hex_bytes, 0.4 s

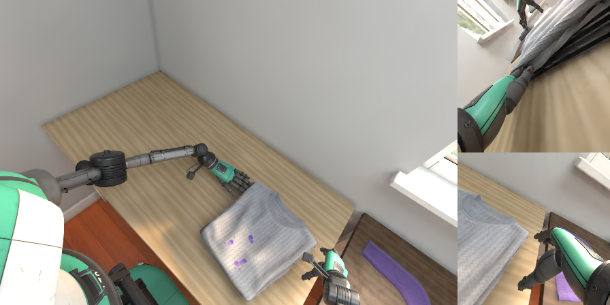R 374 791 163, -12 98 14, 72 -1 69, 96, tips 15 -13 123, 21 105 124, 4 106 125, -12 107 122, -28 104 102. L 96 891 486, 28 96 -3, -85 26 46, 30, tips 55 -104 75, 27 -144 96, 5 -154 102, -18 -145 98, -40 -123 85. Base. Camera 887, 9 79 60, 99 -11 0

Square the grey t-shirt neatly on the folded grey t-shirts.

7C47CB94C7EE8148BD000800800800800800800800800800800800800800800800800800800800800800B09800800800800800800800800800800800800800800800800800800
